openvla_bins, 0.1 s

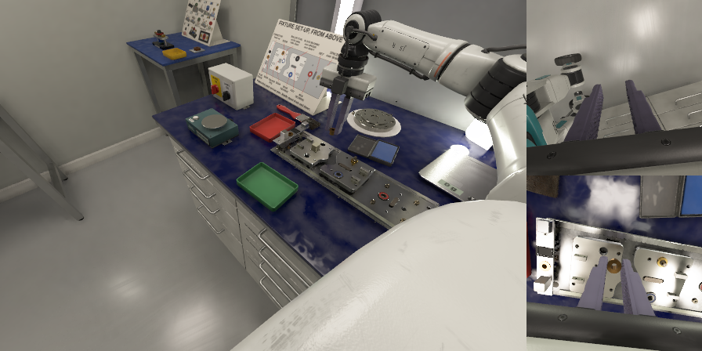R 216 -146 664, -1 70 71, 71 51 -49, 21. L -355 200 229, 0 69 72, -54 -60 58, 35. Base. Head -34 46. Camera 482, 0 -70 -72

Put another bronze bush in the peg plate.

125 130 135 128 129 129 32 128 128 128 128 128 128 70 128 128 128 128 128
